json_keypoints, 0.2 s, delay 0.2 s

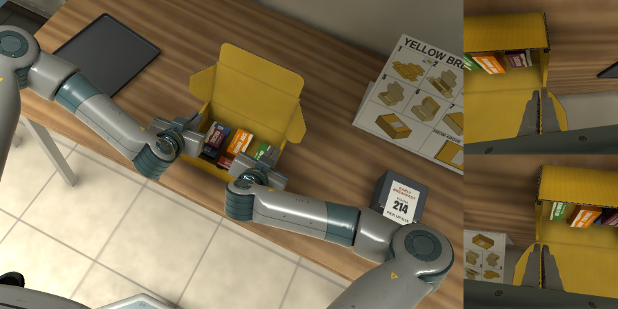R 668 -117 914, 82 -4 -57, 6 100 2, 4. L 669 105 912, 82 2 -57, -6 100 -5, 4. Base. Camera 150 -152 1861, 44 12 -89, 43 -90 9
{"right": {"points": [569.9, -112.1, 982.9, 667.6, -128.5, 914.1, 669.1, -104.6, 914.6]}, "left": {"points": [570.7, 101.8, 980.7, 668.3, 116.8, 911.5, 669.8, 92.7, 912.6]}, "base": [0.0, 0.0, 0.000]}

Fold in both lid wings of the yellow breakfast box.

{"right": {"points": [576.8, -126.4, 991.8, 671.6, -150.4, 917.5, 670.8, -98.4, 917.9]}, "left": {"points": [575.9, 114.9, 991.5, 670.6, 137.8, 916.8, 669.9, 85.7, 918.1]}, "base": [-0.1, -0.1, 0.000]}
